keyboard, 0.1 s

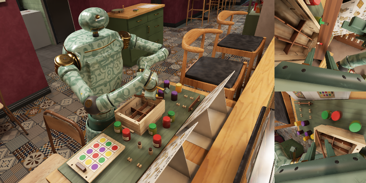R 54 591 858, 18 82 54, -26 57 -78, 30. L -34 626 925, -20 59 -78, -9 -81 -58, 35. Base. Camera 813, -4 55 84, 100 7 0

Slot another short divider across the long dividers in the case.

L> a3 f1 w1 e2 l1 x35
